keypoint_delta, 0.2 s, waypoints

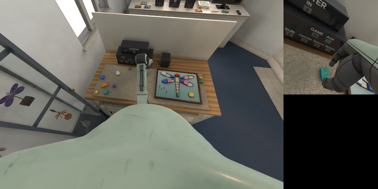R 32 669 616, -1 100 1, 43 0 90, 24, tips 19 26 149, 20 86 150, 8 52 89, -13 48 80. Camera 747, 0 88 47, 100 0 0

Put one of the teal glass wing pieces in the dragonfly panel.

R496502500487500503517500493t500500500i500500500m500500500r500500499
